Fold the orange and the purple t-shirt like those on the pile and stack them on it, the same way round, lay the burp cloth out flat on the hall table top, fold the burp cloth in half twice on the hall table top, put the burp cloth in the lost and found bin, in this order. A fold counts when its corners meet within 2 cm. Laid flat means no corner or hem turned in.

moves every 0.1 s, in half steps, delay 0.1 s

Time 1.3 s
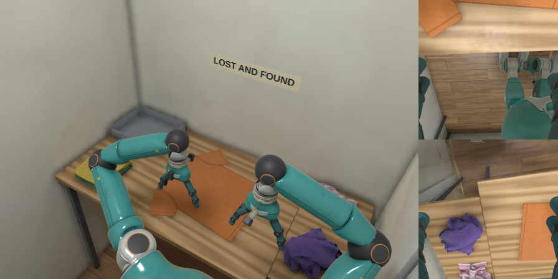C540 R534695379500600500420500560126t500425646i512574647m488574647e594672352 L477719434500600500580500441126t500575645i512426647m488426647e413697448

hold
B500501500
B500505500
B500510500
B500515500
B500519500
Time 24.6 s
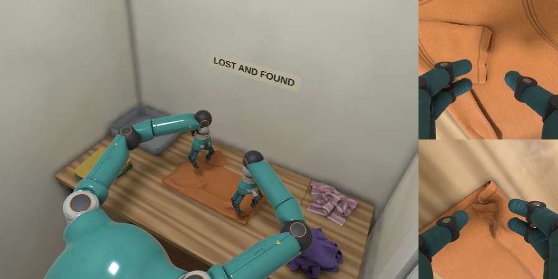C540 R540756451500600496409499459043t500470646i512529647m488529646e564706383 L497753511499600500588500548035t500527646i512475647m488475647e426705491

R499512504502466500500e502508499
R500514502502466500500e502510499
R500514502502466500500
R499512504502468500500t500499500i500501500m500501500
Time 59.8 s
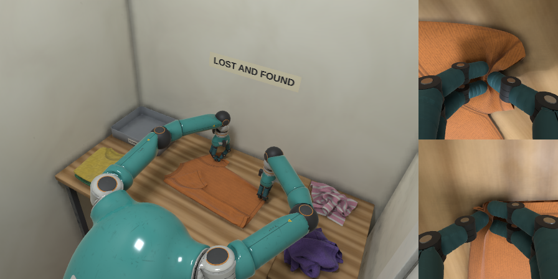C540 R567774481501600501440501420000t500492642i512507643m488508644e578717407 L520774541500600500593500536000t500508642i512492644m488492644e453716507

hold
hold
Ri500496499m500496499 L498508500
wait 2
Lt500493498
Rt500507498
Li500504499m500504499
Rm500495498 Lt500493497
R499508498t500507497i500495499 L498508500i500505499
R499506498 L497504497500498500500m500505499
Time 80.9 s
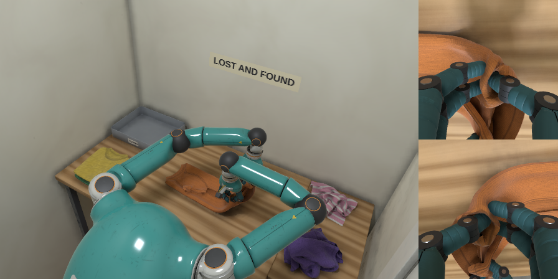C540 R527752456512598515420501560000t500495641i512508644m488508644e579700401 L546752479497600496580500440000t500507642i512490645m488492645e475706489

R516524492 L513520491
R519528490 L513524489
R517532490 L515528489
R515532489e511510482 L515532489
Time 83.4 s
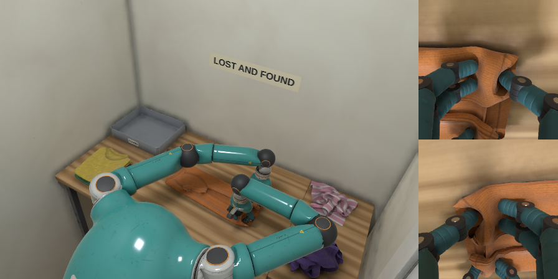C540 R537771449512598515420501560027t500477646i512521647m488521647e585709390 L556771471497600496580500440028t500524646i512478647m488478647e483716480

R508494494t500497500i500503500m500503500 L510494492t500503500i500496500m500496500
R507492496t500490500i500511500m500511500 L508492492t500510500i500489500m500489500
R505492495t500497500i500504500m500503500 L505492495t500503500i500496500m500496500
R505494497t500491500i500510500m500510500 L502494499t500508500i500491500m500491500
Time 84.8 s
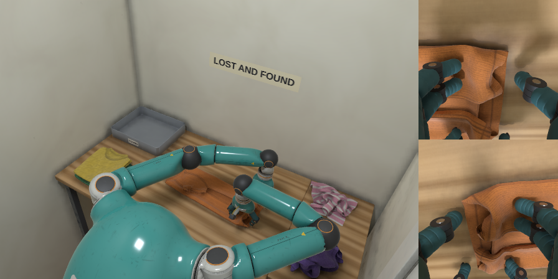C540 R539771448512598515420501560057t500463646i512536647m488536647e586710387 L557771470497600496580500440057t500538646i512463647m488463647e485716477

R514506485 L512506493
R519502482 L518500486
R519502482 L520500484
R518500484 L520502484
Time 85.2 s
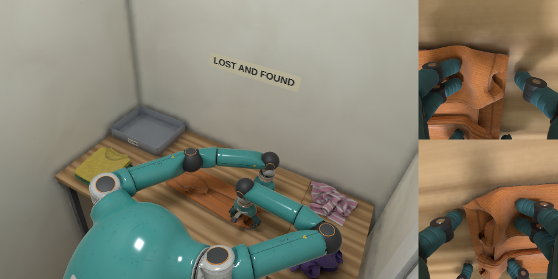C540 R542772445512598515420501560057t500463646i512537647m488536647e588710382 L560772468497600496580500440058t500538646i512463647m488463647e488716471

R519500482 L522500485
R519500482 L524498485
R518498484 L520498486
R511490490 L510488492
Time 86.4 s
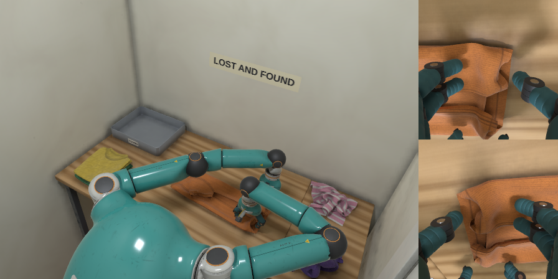C540 R543767444512598515420501560055t500463646i512536647m488536647e587706381 L563766466497600497580500440051t500534645i512466646m488466646e489712467

R481498518t500501500i500499500m500499500 L482498514t500501500
R483498519i500499500m500499500 L482500514
R484498515 L483500512
R487500509 L486500509
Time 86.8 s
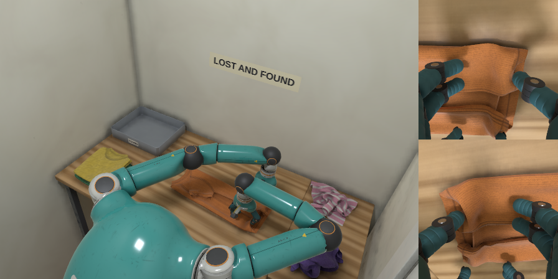C540 R539767447512598515420501560053t500465646i512534647m488534647e586707387 L558765469497600497580500440053t500535645i512465647m488466647e485712475

R493500504 L490500506
R498500501
hold
hold
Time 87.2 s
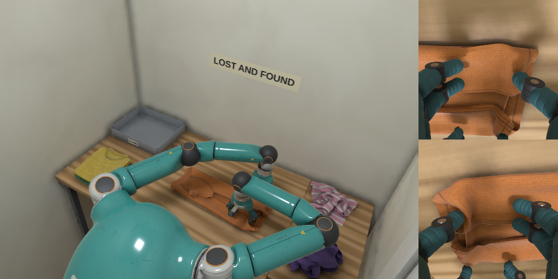C540 R538767448512598515420501560053t500464646i512534647m488534647e586707388 L557765470497600496580500440053t500535645i512465647m488466647e484712477

R502500499 L503500497
R507500496502500500500 L505500495
R513500491 L510500492502500500500
R517500488 L513500491
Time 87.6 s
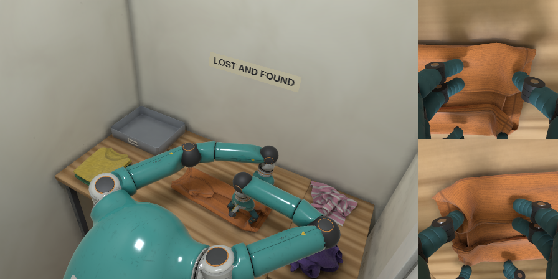C540 R539767448512598515420500560053t500464646i512534647m488534647e586707387 L558765470497600496580500440053t500535645i512465647m488466647e485712476

R519500488502500500500 L515500487504500499500
R522500487 L518502486
R524500487502500500500 L520502484504500499500
R524500487504498501500 L518502484507500498500
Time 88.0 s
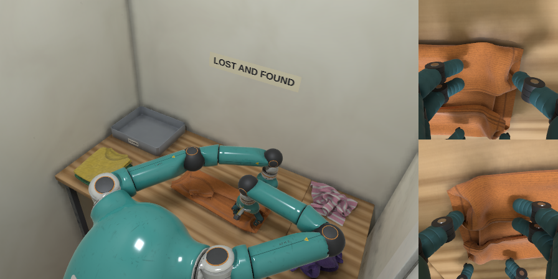C540 R544767445511598517420499560053t500464646i512534647m488534647e588707379 L562766466497600499580502441053t500535645i512465647m488466647e489712468

R524500487 L516502483507500498500
R522502487504500501500 L514504485507500498500
R519508490504500501500 L511510488506500499500
R514516493503500503500 L508518492504500501500
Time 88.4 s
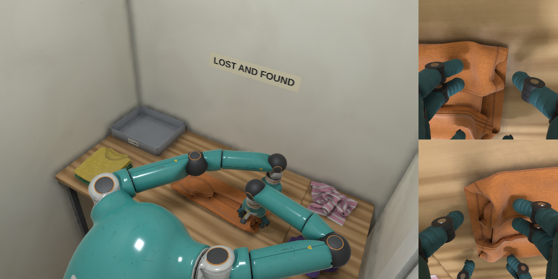C540 R549767442511597520419497559053t500464646i512534647m488534647e589707371 L565767463499600504580504441053t500535645i512465647m488466647e491712463

R509520496 L505520495504500501500
R504518501e501500496 L502518499
R500514502 L500514500
R500508502 L498510500
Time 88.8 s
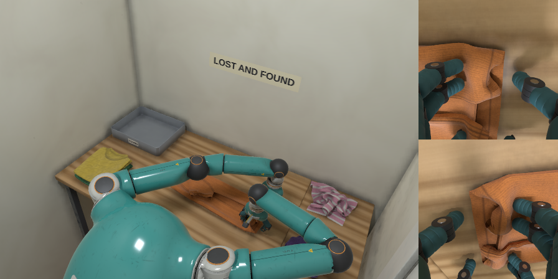C540 R550771442510597521420495559053t500464646i512534647m488534647e589708370 L565771462498600506580505441053t500535645i512465647m488466647e492714461

R500504500
R500502500
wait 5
R500502500 L500504500
R500506500 L500506500
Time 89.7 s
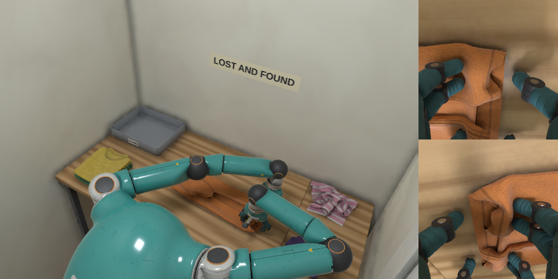C540 R550772442510597521420495559053t500464646i512534647m488534647e589708370 L565771462498600506580505441053t500535645i512465647m488466647e492715462

R500506500 L500508500500500502500
R501506502 L500506500
R501506502 L500506500
R501506502 L500508500
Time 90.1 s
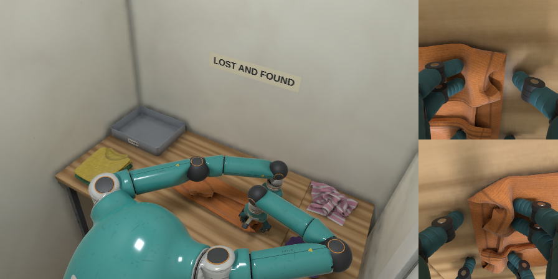C540 R550773442509597521420495559053t500464646i512534646m488534647e589709370 L565773462497600506580506441053t500535645i512465647m488466647e492715460

R502506500500500500500i500501500 L500508500
Lm500499500
R502504500500500500500 L502508500
Ri500501501
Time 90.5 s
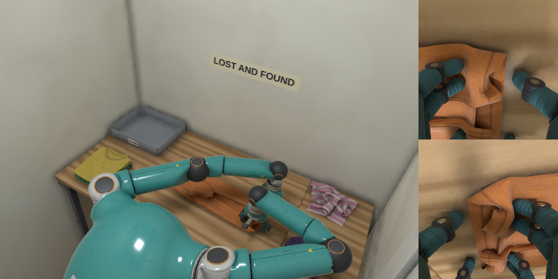C540 R550773442509597521419494559053t500464646i512534646m488534647e589709370 L565773462498600506580506441052t500535645i512466647m488466646e492716460

hold
hold
Rt500501500i500500501m500499500 L500508502t500499500i500501500
R500506502t500506499i500496500m500496499 L498506501t500494500i500505500m500504500
R497506503t500513497i500491499m500490498 L497506503t500487498i500510499m500510499
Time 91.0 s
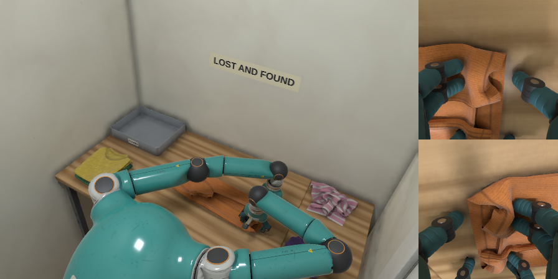C540 R550773442509597521419494559052t500465646i512534646m488534647e589709370 L565773462498600506580505441052t500535645i512466646m488466646e492715461

R497504503t500523494i500483497m500483497 L497506505t500477494i500518496m500518497
R497504503t500521494i500483497m500483497 L497506503t500479493i500518495m500518496
Rt500494503i500501502m500503502 L498506501t500489497i500512498m500512498
R497504503t500488505i500506504m500507503 L497504503t500498501i500504500m500505500
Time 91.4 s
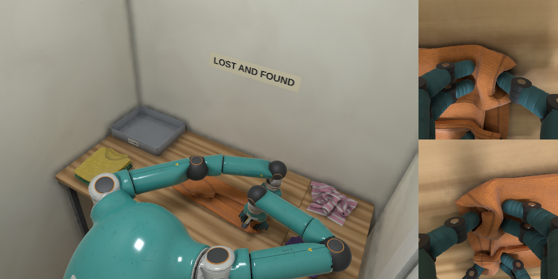C540 R549773443509597521419494559017t500485641i512520644m488519644e589709371 L564773463497600506580506441017t500514640i512481643m488480644e491716462

R497504503t500488504i500509504 L495504503t500505503i500498502m500499501
R497506503t500498501i500506504m500500501 L495506503t500510505i500494503m500495503
R497506503i500507503 L497506503t500511504i500492503m500492503
R495506503t500501500i500504502m500498500 L497508505t500507503i500494503m500494503
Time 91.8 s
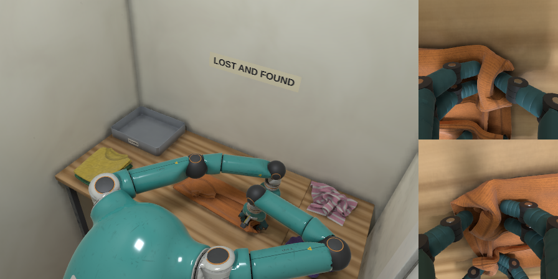C540 R548773443509597521419494559031t500475645i512520645m488525647e589709372 L564773464498600506580506441015t500516643i512484644m488484644e491715465

R495506505t500511497i500495499m500491497 L495508505t500504502i500494503m500494503
Rt500518494i500489497m500486496 L495508505m500494503
Rt500517494i500489497m500486496 Lt500502501i500495502m500494503
Rt500508498i500493499m500493499
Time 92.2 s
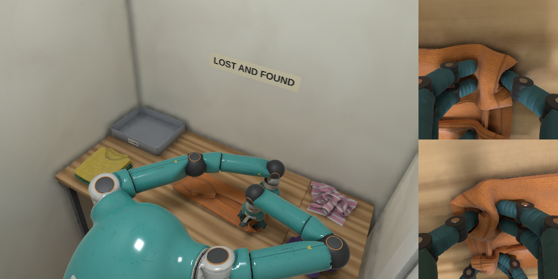C540 R547773444509597521419494559009t500488642i512513644m488514644e589710373 L563773464498600506580505441026t500523646i512480646m488480646e490715467

Rt500500502i500498501m500499501
Rt500497503i500501502m500502502 Li500495501m500494502
Rt500496502
Rt500497502i500501502
Lm500494502
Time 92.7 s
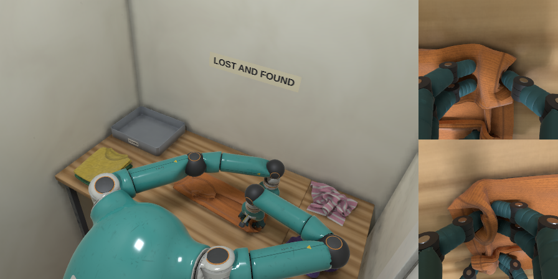C540 R547773444509597521419494559007t500488643i512511644m488513645e589709373 L563773464498600506580505441027t500523646i512478647m488480646e490715467

Rt500498501i500502502m500501501
Lm500493502
Lt500500501i500497501m500493503
Lt500499500
Rm500501500
Rt500499501 Li500498501
Ri500503502 Lt500498499i500499500m500498501
R500506502t500498500i500504502m500502500 L499510504t500493498i500505499m500504499
Rt500498500i500505502 L497508503t500486495i500510497m500510497
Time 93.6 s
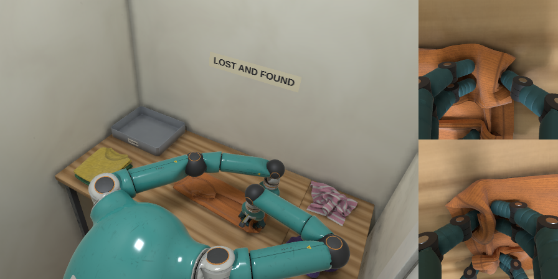C540 R547773444509597521419494559011t500485645i512511645m488515646e589709374 L563773464497600506580506441026t500522645i512478647m488479647e490715467

R500506502t500498500i500506502m500502500 L497508503t500478491i500517494m500517494
R498506501t500501500i500504502m500500501 L497506503t500474486i500522491m500522491
R497506503t500504499i500501501m500497499 L497504503t500480489i500518492m500519492
Rt500511496i500497500m500492497 L497506503t500482490i500516493m500517493
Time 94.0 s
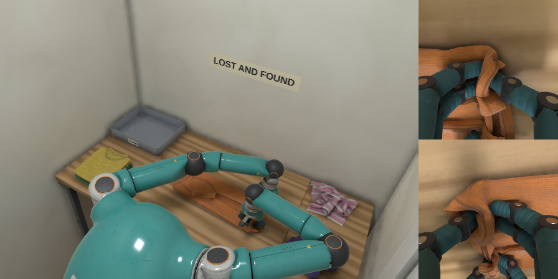C540 R547773444509597521419495559013t500483645i512510644m488516646e589710374 L562773465497600506580506441002t500507641i512489643m488489643e489715468

R498504501t500519492i500491497m500485494 L497506503i500516493m500517493
R498504501t500524487i500485494m500481492 L497506503t500481489
R498506501t500522487i500483493m500482492 L497506505i500517493
R498506501t500522487m500482492 L497506505t500480489m500517493
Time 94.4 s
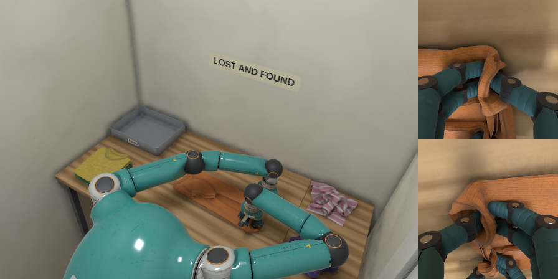C540 R546773445509597521419495559000t500492643i512507643m488508644e589710375 L561773465498600506580505441001t500508641i512489643m488491643e488715470

R498506501t500523486i500483492 L497508505
R498506501 L497508505
Ri500483492 Lt500479488i500517492m500517492
R500506502
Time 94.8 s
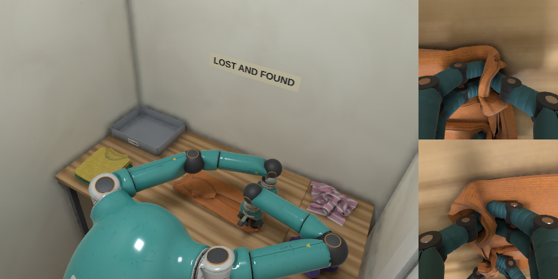C540 R546773445509597521419495559000t500492643i512506643m488507644e589710376 L561773466498600506580505441000t500508641i512490644m488491644e488715471

hold
L500506502
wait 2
R500500500 L499500504
R498494500 L499492504
R496482501 L499482504
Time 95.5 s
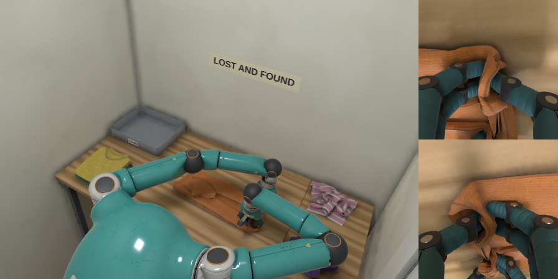C540 R546773445509597521419495559000t500492643i512506643m488507644e589710376 L561773466497600506580506441000t500508641i512490644m488491644e488715471

R494472501 L497472503
R493464502m500483491 L495464505t500479488
R491462504 L495460505i500518492
R486462505 L492458506m500518492
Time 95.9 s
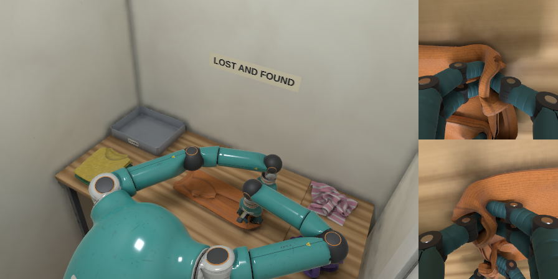C540 R544767446509597521419495559000t500492642i512506644m488507644e588707377 L560766467498600506580505441000t500507642i512490644m488491644e487710472

R484462506 L490460508
R484460508 L487462511t500478487m500519491
R483464510 L485464513
R485466511 L487468513i500519491
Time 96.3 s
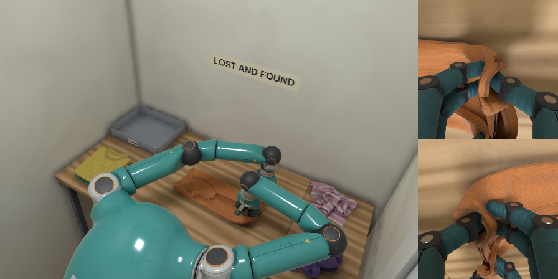C540 R541758447509597521419495559000t500492642i512506644m488507644e587703381 L557758469498600506580506441000t500507642i512490644m488491645e484706475

R486470509 L487474511
R488478505 L492480508
R493486504 L494486507
L497492503
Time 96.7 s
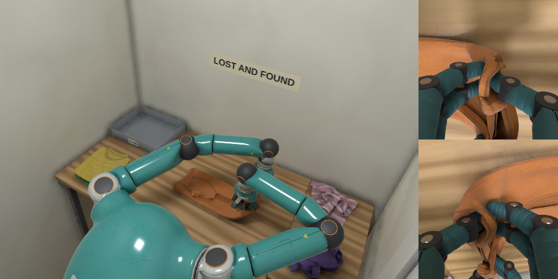C540 R538752449509597521419495559000t500492642i512506644m488507644e586701384 L555752471498600506580505441000t500507642i512490645m488491645e483703477

L500498502
R500500500
hold
L500500502
R495496503 L495496503500500498500
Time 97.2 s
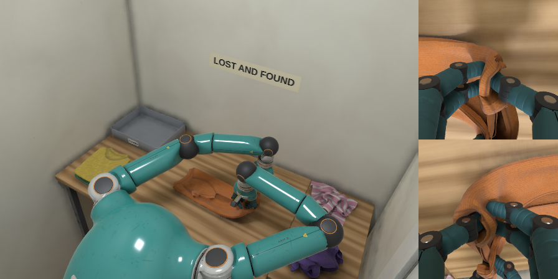C540 R538752450509597521419495559000t500492642i512506644m488507644e585701384 L555752471497600506580506441000t500507642i512490645m488491645e483703477

R490490508499500498500e492486517 L488490505
R482482514 L481482512499500498500
R475474519499500498500 L475474517497500497500
R468472521497500495500 L468470521497500495500
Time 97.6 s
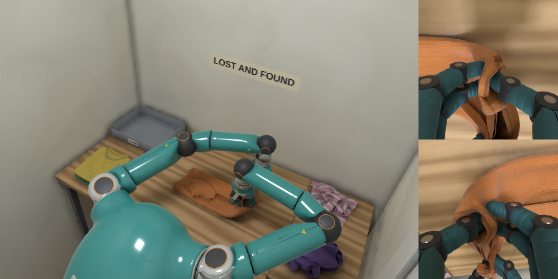C540 R536749452510597520419496559000t500492642i512506644m488507644e583698390 L552749473499600506580504441000t500507642i512490645m488491645e478701483

R463472524495502495500 L461470524497500495500
R459476527495502495500 L458474529495500495500
R456480529495502495500 L458480531493500496500
R454482530495502495500 L456484530493500496500
